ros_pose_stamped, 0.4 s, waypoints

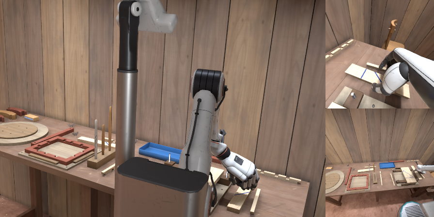R 641 -60 66, 40 -2 -92, -5 -100 1, 40, tips 21 24 177, 21 109 178, 9 62 105, -14 57 94, -31 56 85. Base. Camera -799 -269 790, 88 38 -27, 41 -91 6
pose: {position: {x: 0.6415, y: -0.0598, z: 0.0655}, orientation: {x: 0.979, y: -0.023, z: 0.202, w: 0.008}}
gripper: {position: 0.0397}
thumb: {thumb_x: 0.0213, thumb_y: 0.0243, thumb_z: 0.1768}
index: {index_x: 0.0212, index_y: 0.1087, index_z: 0.1782}
middle: {middle_x: 0.0092, middle_y: 0.0619, middle_z: 0.1054}
ring: {ring_x: -0.0139, ring_y: 0.0572, ring_z: 0.0936}
little: {little_x: -0.0306, little_y: 0.0559, little_z: 0.0849}
base: {forward: 0.0000, left: 0.0000, turn_left: 0.000}

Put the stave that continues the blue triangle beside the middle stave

pose: {position: {x: 0.6379, y: -0.0628, z: 0.0211}, orientation: {x: 0.978, y: -0.028, z: 0.205, w: 0.006}}
gripper: {position: 0.0394}
thumb: {thumb_x: 0.0213, thumb_y: 0.0249, thumb_z: 0.1768}
middle: {middle_x: 0.0092, middle_y: 0.0618, middle_z: 0.1051}
ring: {ring_x: -0.0138, ring_y: 0.0572, ring_z: 0.0934}
little: {little_x: -0.0303, little_y: 0.0559, little_z: 0.0849}
